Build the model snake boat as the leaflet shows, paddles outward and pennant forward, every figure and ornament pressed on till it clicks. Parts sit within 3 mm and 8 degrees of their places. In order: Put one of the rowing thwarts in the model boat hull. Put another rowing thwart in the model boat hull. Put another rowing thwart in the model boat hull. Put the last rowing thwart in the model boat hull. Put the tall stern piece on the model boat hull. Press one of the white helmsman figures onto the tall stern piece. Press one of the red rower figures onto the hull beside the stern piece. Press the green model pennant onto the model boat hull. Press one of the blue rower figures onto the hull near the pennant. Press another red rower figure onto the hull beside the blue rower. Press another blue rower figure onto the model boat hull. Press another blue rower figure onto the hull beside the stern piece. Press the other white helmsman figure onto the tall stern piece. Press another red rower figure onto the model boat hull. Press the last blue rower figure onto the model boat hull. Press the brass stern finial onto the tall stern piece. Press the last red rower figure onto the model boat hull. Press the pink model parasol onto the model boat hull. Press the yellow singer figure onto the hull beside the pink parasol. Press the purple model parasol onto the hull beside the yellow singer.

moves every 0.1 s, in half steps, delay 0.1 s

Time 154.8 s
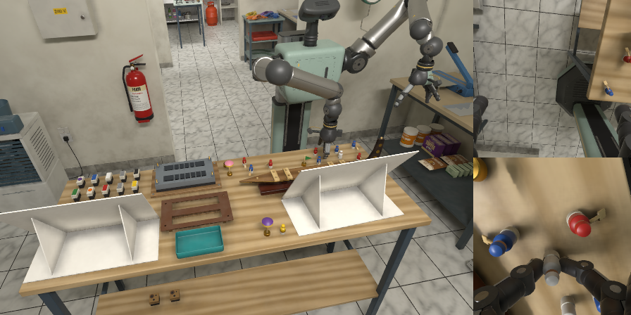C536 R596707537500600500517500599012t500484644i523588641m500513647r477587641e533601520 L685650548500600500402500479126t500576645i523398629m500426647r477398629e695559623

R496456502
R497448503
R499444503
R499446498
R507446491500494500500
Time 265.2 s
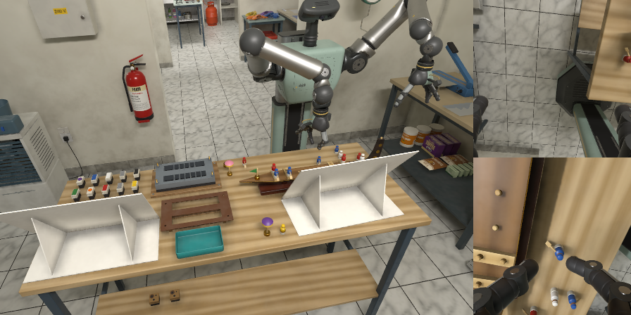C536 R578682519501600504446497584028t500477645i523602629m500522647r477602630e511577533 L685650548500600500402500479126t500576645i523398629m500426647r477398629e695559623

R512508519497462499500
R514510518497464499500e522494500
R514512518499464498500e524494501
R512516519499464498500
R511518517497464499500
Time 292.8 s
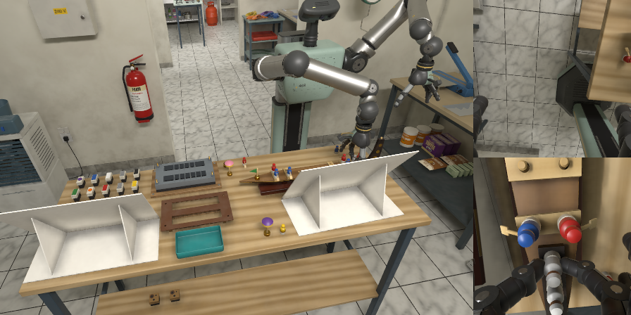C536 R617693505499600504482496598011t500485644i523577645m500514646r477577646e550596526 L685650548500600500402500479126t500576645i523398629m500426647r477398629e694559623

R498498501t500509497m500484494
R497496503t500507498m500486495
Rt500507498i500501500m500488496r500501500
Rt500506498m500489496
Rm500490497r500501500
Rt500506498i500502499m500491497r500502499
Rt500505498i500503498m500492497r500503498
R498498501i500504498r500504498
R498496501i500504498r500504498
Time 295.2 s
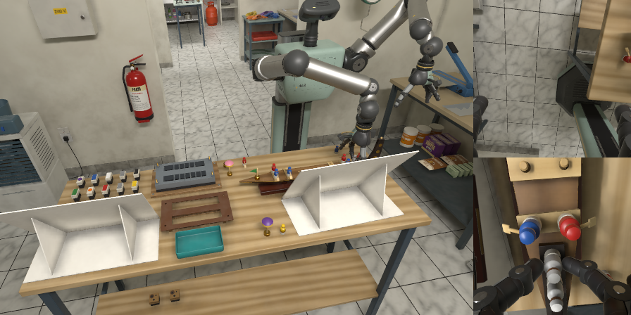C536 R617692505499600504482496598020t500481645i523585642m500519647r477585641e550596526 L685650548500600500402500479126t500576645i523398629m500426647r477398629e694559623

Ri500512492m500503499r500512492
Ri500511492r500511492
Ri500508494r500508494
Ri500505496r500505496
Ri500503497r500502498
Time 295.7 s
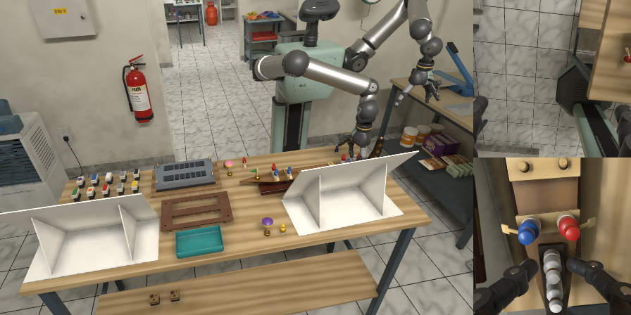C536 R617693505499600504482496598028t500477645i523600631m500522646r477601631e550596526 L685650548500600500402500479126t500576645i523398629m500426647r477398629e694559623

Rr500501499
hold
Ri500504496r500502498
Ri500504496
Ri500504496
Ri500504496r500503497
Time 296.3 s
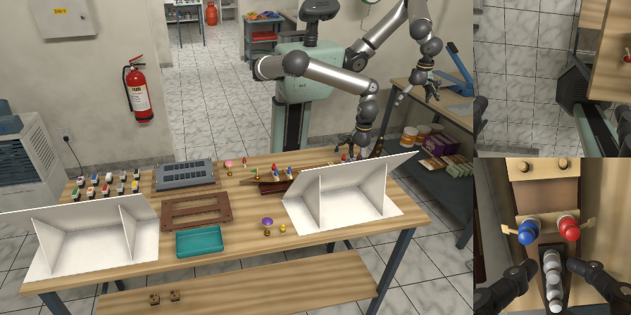C536 R617693505499600504482496598028t500477645i523599633m500522646r477601631e550596526 L685650548500600500402500479126t500576645i523398629m500426647r477398629e694559623

Ri500504496
Ri500504496
R496494502
R496490502
R498484501
R498478501i500504496
R498472501
R496468502
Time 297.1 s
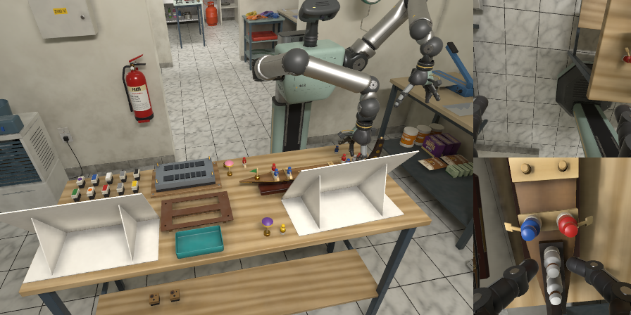C536 R617689505499600504482496598028t500477645i523598633m500522646r477601631e549593527 L685650548500600500402500479126t500576645i523398629m500426647r477398629e694559623

R497466503
R497470503i500504496
R499474503
R498478505
R498480512
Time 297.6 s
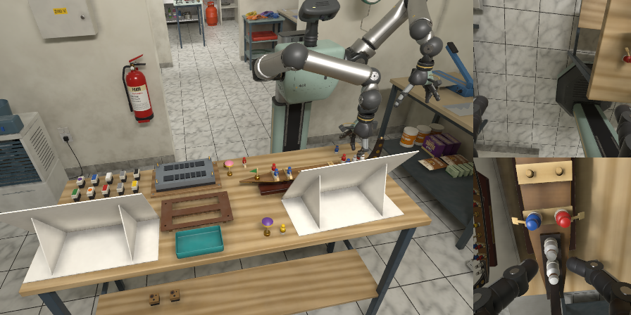C536 R617681505500600504482496598028t500477645i523598633m500522646r477601631e549589528 L685650548500600500402500479126t500576645i523398629m500426647r477398629e694559623

R497482519500502500500i500504496e499486507
R496482528500514500500e495486504
R497484534500526500500e493486505
R498486538500534500500e494484507
R498490538500538500500i500504496e494492502
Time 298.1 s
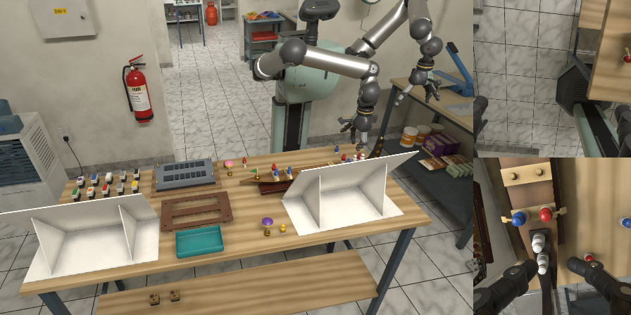C536 R617677511500600503495497600028t500477645i523598634m500522646r477601631e547585530 L685650548500600500402500479126t500576645i523398629m500426647r477398629e695559623

R499494535501538502500e497502497
R501496534501538502500e501498502
R505498533500538500500e503492507
R506500534500536500500e504496505
R508500536500536500500i500504496
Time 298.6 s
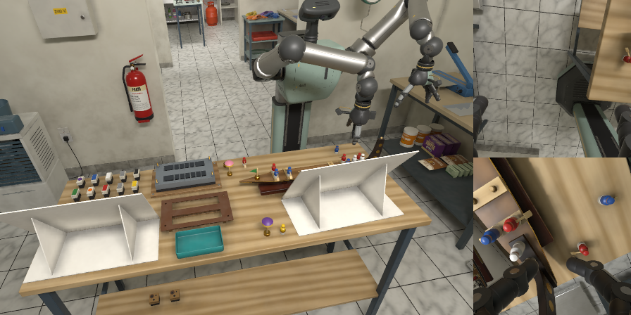C536 R618676520500600503531497595028t500477645i523597634m500522646r477601631e546584531 L685650548500600500402500479126t500576645i523398629m500426647r477398629e695559623

R510500535500538500500
R510502535500538500500e513506499
R510504535501536502500e515494509
R513504531500538500500i500504497e516496508
R513504527500538500500
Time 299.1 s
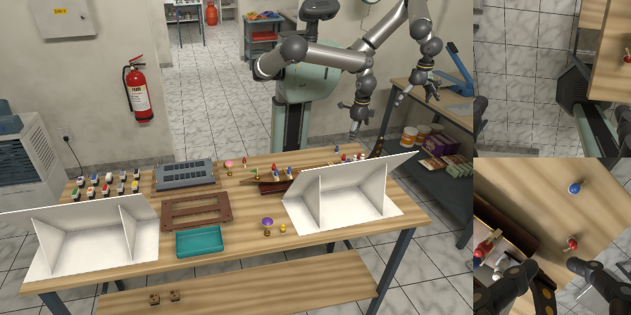C536 R621677529500600503562497578028t500477645i523597634m500522646r477601631e549584532 L685650548500600500402500479126t500576645i523398629m500426647r477398629e694559623

R513506521500538500500
R512508514500538500500i500504496
R515510509498536501500
R516514507498536501500i500504497
R515522505500538500500e525504507
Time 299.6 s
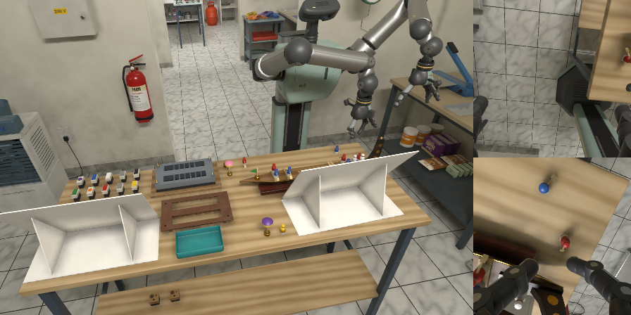C536 R626679534501600502586498551028t500477645i523599632m500522646r477601631e554588531 L685650548500600500402500479126t500576645i523398629m500426647r477398629e694559623

R514526503500538500500e525500509
R515526500498536501500
R513530499498536501500
R512530497498538501500
R510528498498536501500
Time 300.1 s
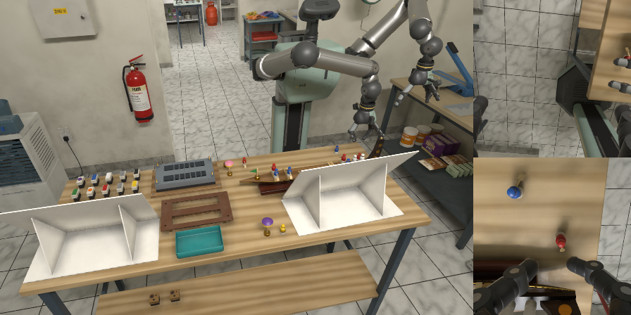C536 R631687533500600501598500517028t500477645i523603629m500522646r477601631e560592531 L685650548500600500402500479126t500576645i523398629m500426647r477398629e695559623

R507526501498534501500
R504526500498528501500
R506528500500516500500
R506528498
R502522499
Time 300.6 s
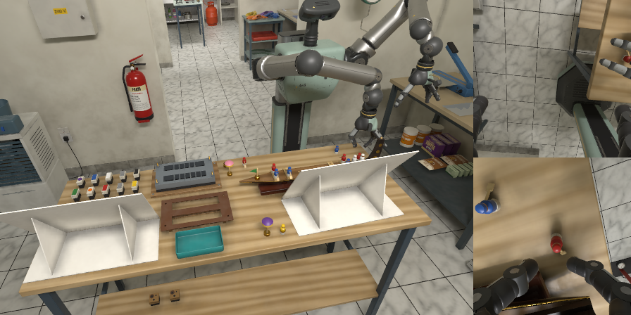C536 R633695533499600500600501493028t500477645i523603629m500522646r477601631e564599530 L685650548500600500402500479126t500576645i523398629m500426647r477398629e695559623

R500516500499500498500
R500510500
R498506501
hold
hold
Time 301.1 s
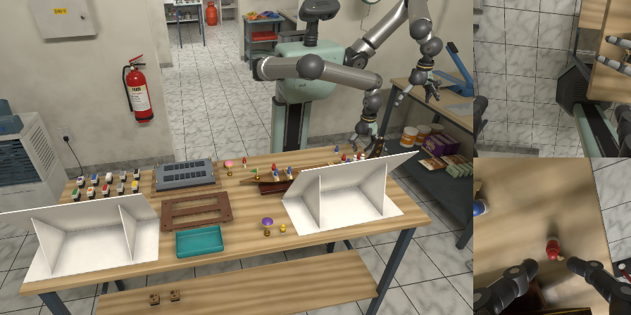C536 R634699532500600500600500493028t500477645i523603629m500522646r477601631e564601530 L685650548500600500402500479126t500576645i523398629m500426647r477398629e695559623

hold
R499502503
R501508502
R501520502
R498528501
R498528501e509514501
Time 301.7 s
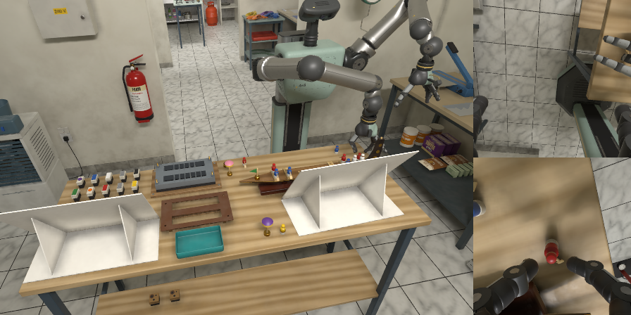C536 R634703532500600500600500493028t500477645i523603629m500522646r477601631e565604529 L685650548500600500402500479126t500576645i523398629m500426647r477398629e695559623

R499524503
R499518503
R496514502
R496510502
R498508501
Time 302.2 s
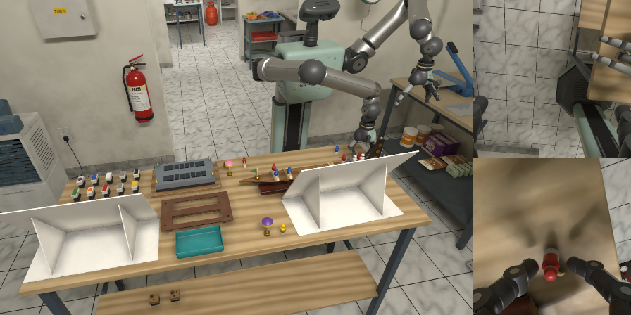C536 R634708532500600500600500493028t500477645i523603629m500522646r477601631e566607529 L685650548500600500402500479126t500576645i523398629m500426647r477398629e695559623

R498504501
R498502501
hold
hold
hold
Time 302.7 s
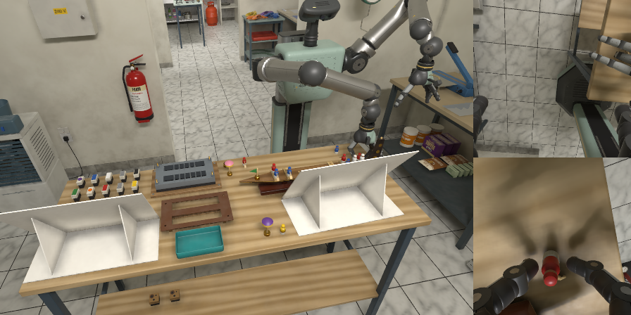C536 R634710532500600500600500493028t500477645i523603629m500522646r477601631e566607529 L685650548500600500402500479126t500576645i523398629m500426647r477398629e695559623

Rt500504500m500497500r500502498
Rt500505500m500496500
Rt500505500m500496500
Rt500505500m500496500
Rt500505500m500496500
Rt500505500m500496500
Rt500505500m500496500
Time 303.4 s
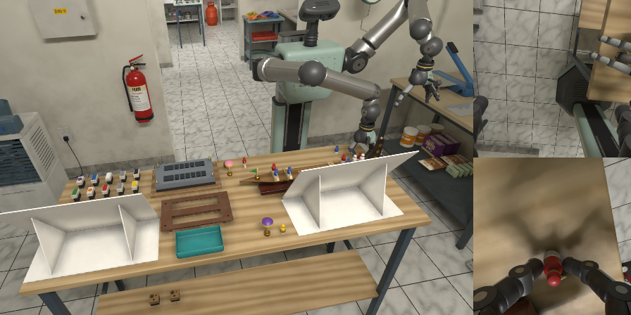C536 R634710532500600500600500493016t500483645i523603629m500517646r477600632e566607529 L685650548500600500402500479126t500576645i523398629m500426647r477398629e695559623

Rt500504498i500499501m500495498
Rt500510495i500495505m500484493r500499500
Rt500516492i500494505m500474487r500497503
Rt500517491i500494505m500473486r500494505
Rt500517492i500494505m500473487r500495504
Ri500494505r500494504
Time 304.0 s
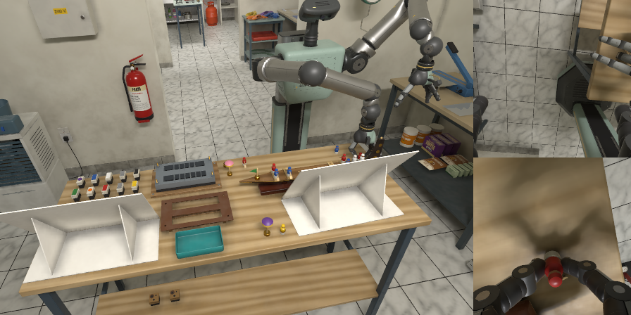C536 R634710532500600500600500493012t500486644i523597634m500515646r477595636e566607529 L685650548500600500402500479126t500576645i523398629m500426647r477398629e695559623

Ri500493505
Ri500494504r500497502
Rr500495503
Ri500495503r500494503
hold
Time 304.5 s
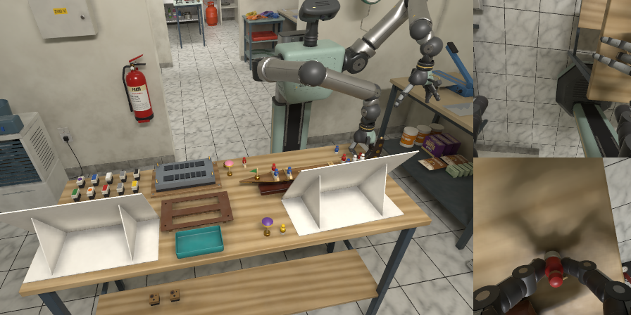C536 R634710532500600500600500493011t500486644i523589640m500515646r477588640e566607529 L685650548500600500402500479126t500576645i523398629m500426647r477398629e695559623

Ri500495503r500496502
Ri500496502r500495502
hold
Ri500497501r500495502
R499496503i500497501
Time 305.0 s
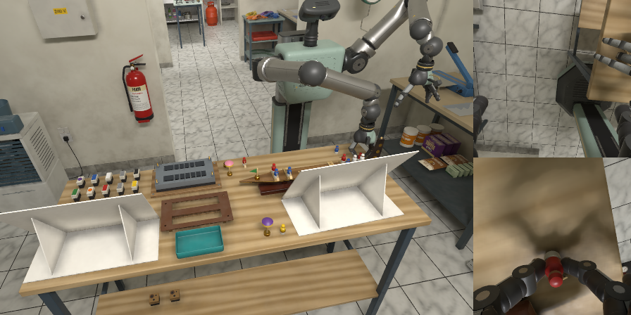C536 R634710532500600500600500493011t500486644i523583643m500515646r477579644e566607529 L685650548500600500402500479126t500576645i523398629m500426647r477398629e695559623

R499490503
R496484502i500496502
R496478502
R499474503
R499472503
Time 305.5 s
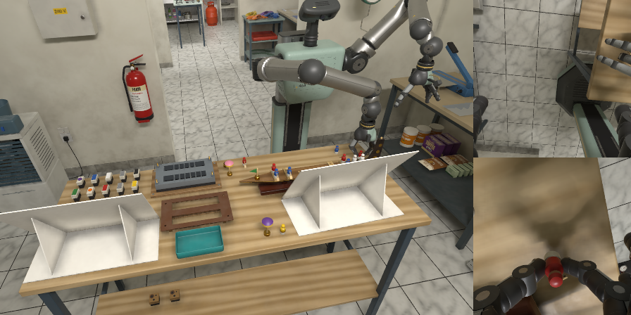C536 R635705532500600500600500493011t500486644i523578645m500515646r477578645e566605529 L685650548500600500402500479126t500576645i523398629m500426647r477398629e695559623

R496470502
R496468502500496500500
R498468501500486500500
R498468501500476500500
R498470501500470500500e503470514
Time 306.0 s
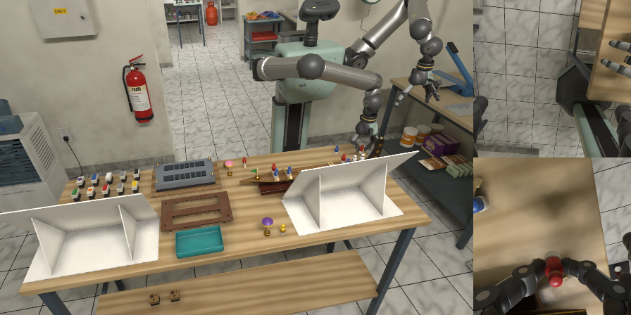C536 R634697532500600500600500503011t500486644i523578645m500515646r477578645e564600530 L685650548500600500402500479126t500576645i523398629m500426647r477398629e695559623

R496474502501464502500
R493480503501462502500
R488482503500462500500
R482484503500464500500
R476486505501464502500
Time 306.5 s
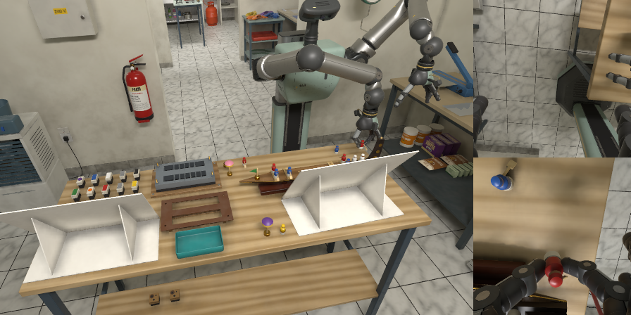C536 R632692533499600500593501537011t500486644i523578645m500515646r477578645e563593533 L685650548500600500402500479126t500576645i523398629m500426647r477398629e694559623

R471486508501464502500
R468488507500462500500
R466488506502462499500
R462488503503464501500
R461490501501464502500e476476504
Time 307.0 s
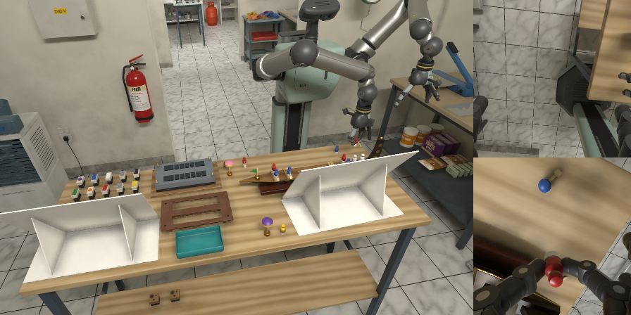C536 R624689534498600501574501567011t500486644i523578645m500515646r477578645e556587532 L685650548500600500402500479126t500576645i523398629m500426647r477398629e694559623

R463490500501462502500
R468488500503464501500
R469488498503464501500
R469490493500464500500
R473490492500464500500
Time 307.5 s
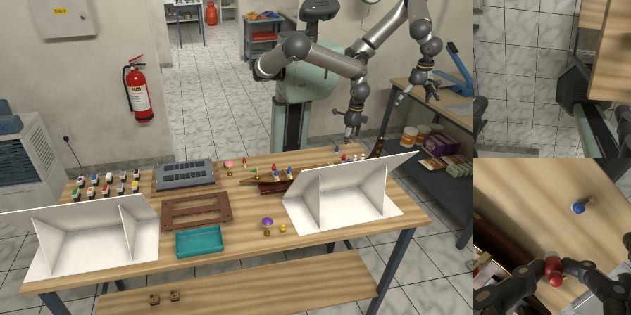C536 R615687533497600501546501589011t500486644i523578645m500515646r477578645e549582533 L685650548500600500402500479126t500576645i523398629m500426647r477398629e694559623

R472488490503462501500
R470488491503462501500
R470490491501464502500e482480508
R469488489500464500500e482480509
R471488488502464499500e482482508
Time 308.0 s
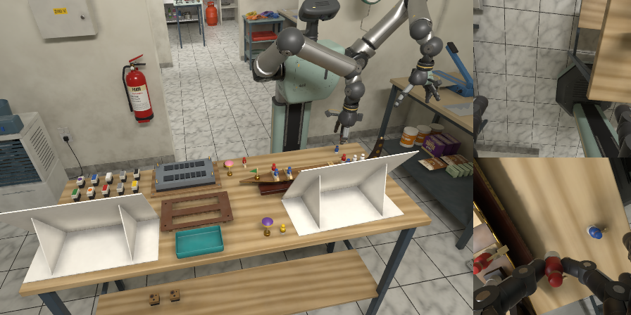C536 R608684529496600501513500599011t500486644i523578645m500515646r477578645e543577534 L685650548500600500402500479126t500576645i523398629m500426647r477398629e695559623

R471490488503462501500e481486506
R471490488503462501500e483488507
R471490488503464501500
R474490489503464501500
R474492489503462501500
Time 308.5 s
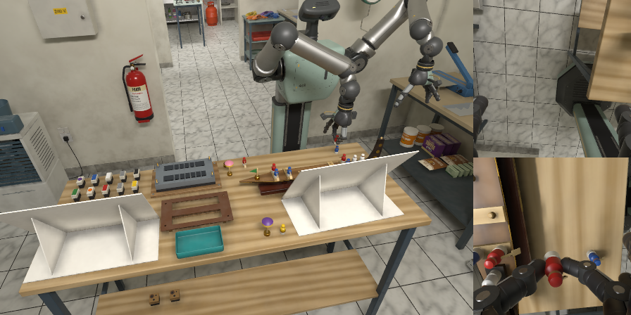C536 R601681526495600502477497597011t500486644i523578645m500515646r477578645e538573536 L685650548500600500402500479126t500576645i523398629m500426647r477398629e695559623

R476494488502464499500
R478496488502464499500
R481498486502462499500
R482498483503462501500
R485498478503464501500
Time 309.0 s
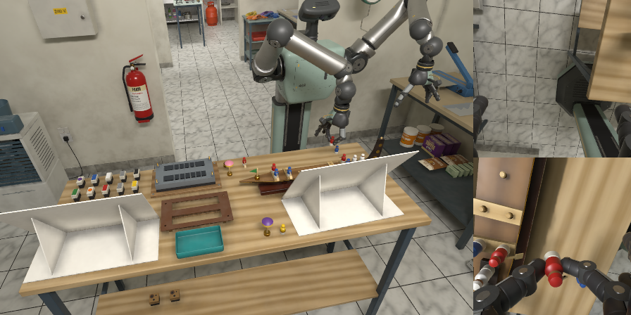C536 R596681521494600502444495583011t500486644i523578645m500515646r477578645e535571538 L685650548500600500402500479126t500576645i523398629m500426647r477398629e695559623

R487500473502464499500e508492508
R489502468502462499500e511494506
R492500464502462499500e513500501
R492502464503464501500e507512491
R494504466502464499500e507520484
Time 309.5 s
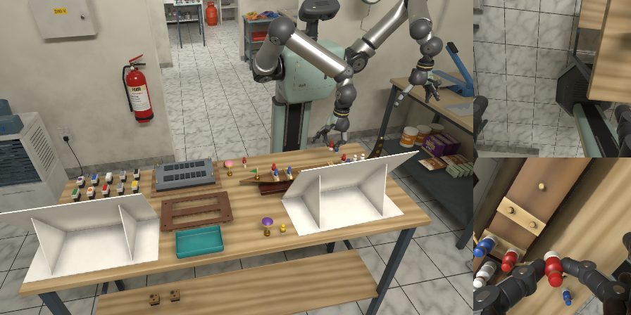C536 R593681512493600502419493558011t500486644i523578645m500515646r477578645e537570538 L685650548500600500402500479126t500576645i523398629m500426647r477398629e695559623

R495504467502462499500e503524481
R496504474502464499500e506520482
R496504480503464501500e507522484
R497506488501470502500e505522485
R500510496500484500500e504516490
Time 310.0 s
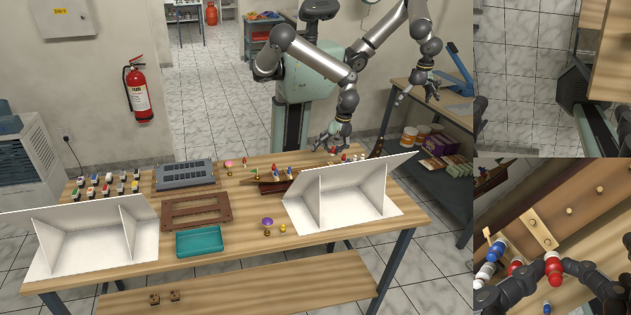C536 R593683505491600502405491529011t500486644i523578645m500515646r477578645e537576534 L685650548500600500402500479126t500576645i523398629m500426647r477398629e695559623

R500516500
R499524503
R497526503
R496524502
R498518501
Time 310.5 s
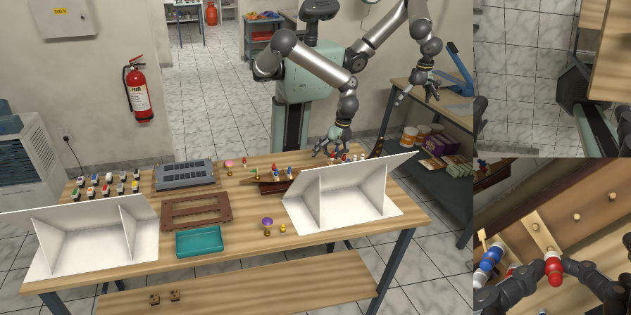C536 R593689505492600502404491527011t500486644i523578645m500515646r477578645e538579532 L685650548500600500402500479126t500576645i523398629m500426647r477398629e695559623

R498510501
R497506503
R497502503
hold
R498498501500498500500t500516493m500472486
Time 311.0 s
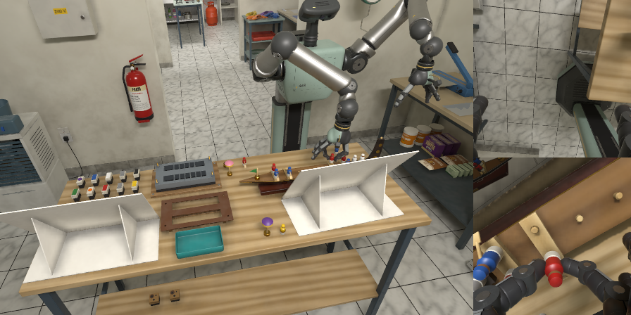C536 R593691505492600502404491527011t500486644i523578645m500515646r477578645e538580531 L685650548500600500402500479126t500576645i523398629m500426647r477398629e695559623

hold
hold
R496500502499500498500t500523488i500501499m500463478
R496502502497500499500t500525487m500461476
R496502502t500526486m500461475
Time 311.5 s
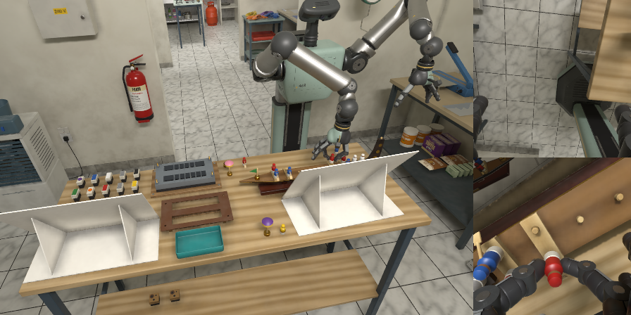C536 R593691505492600501404492526011t500486644i523578645m500514645r477578645e538580531 L685650548500600500402500479126t500576645i523398629m500426647r477398629e695559623

R498504501
R498504501
R498504501
hold
R497502503
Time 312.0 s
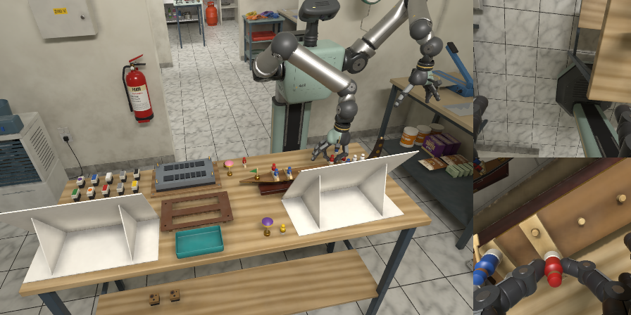C536 R593693505492600501404492526011t500486644i523578645m500514645r477578645e538581530 L685650548500600500402500479126t500576645i523398629m500426647r477398629e695559623

R499504503
R498504501
R498504501
R496508502e498514490
R498508501e495520487
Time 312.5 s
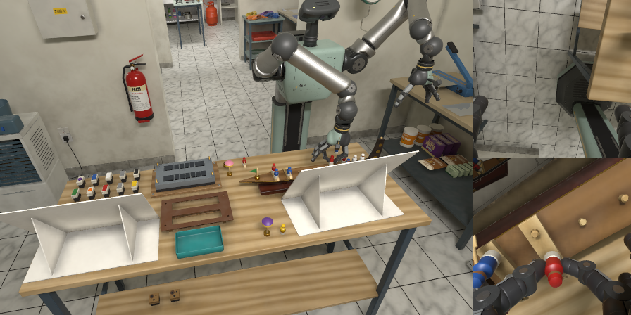C536 R593694505492600501404492526011t500486644i523578645m500515645r477578645e538582530 L685650548500600500402500479126t500576645i523398629m500426647r477398629e695559623

R498510501e497520488
R496514502
R496518502
hold
hold
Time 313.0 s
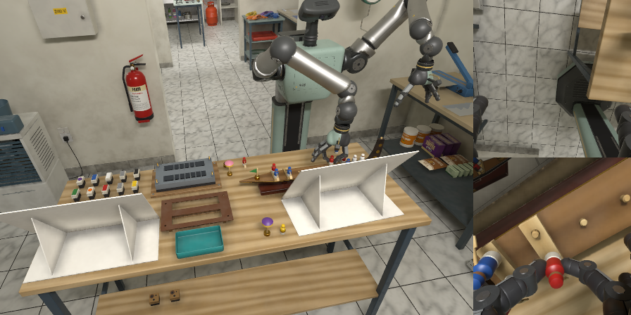C536 R593694505492600501404492526010t500487643i523578645m500515645r477578645e538584528 L685650548500600500402500479126t500576645i523398629m500426647r477398629e695559623

hold
R496512502
R496508502
R496504502
R496502502
R496502502
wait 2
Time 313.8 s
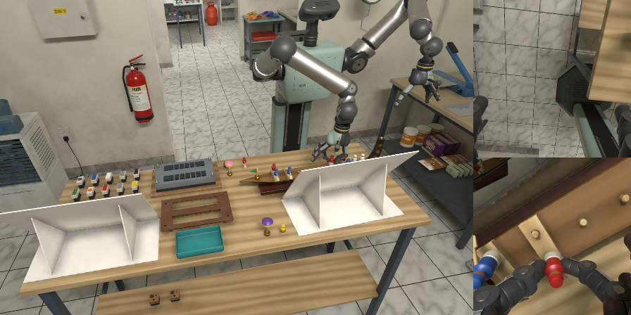C536 R593694505492600501404492526011t500487643i523578645m500515645r477578645e537584529 L685650548500600500402500479126t500576645i523398629m500426647r477398629e695559623

Rt500520490i500498501m500468483r500499501
R496502502t500515494m500476489
R496500502t500511496m500481493
R496498502t500509497m500485495
R496496502t500508497m500487495
Rt500507497m500489496
Rt500506498i500501500m500491497
Rt500505498m500492497
Ri500502499r500501499
Rt500505498i500502499m500493498r500503498
